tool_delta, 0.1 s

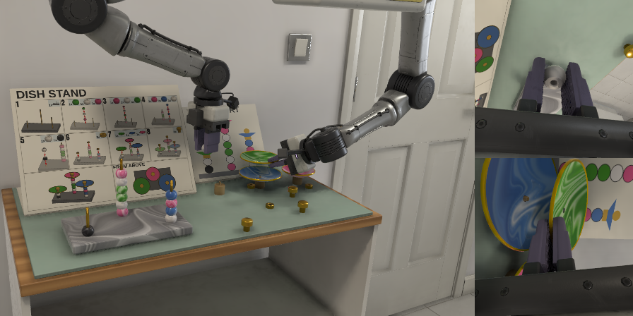R 127 398 1294, -72 46 52, -37 -89 27, 4. L -56 320 1137, 0 100 0, 70 0 -71, 22. Base. Camera 1304, 2 29 96, 100 -5 0

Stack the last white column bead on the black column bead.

R554505509500503499496 L450501495500500481479 B500500500
